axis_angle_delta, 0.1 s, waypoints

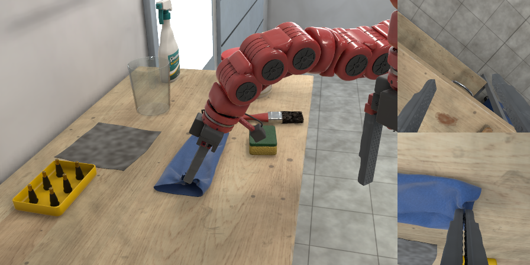R 776 -311 40, 34 -26 -90, 64 76 2, 2. L 707 97 221, 0 0 -100, 0 100 0, 80. Camera 1096 342 529, -41 -78 -47, -87 49 -4

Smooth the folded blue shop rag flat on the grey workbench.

right position: -0.6 0.2 -1.7; rotation: 0.23 -0.83 -0.50 0.4; gripper: 0.0
left position: 0.0 0.0 0.0; rotation: 0.08 -1.00 -0.03 0.1
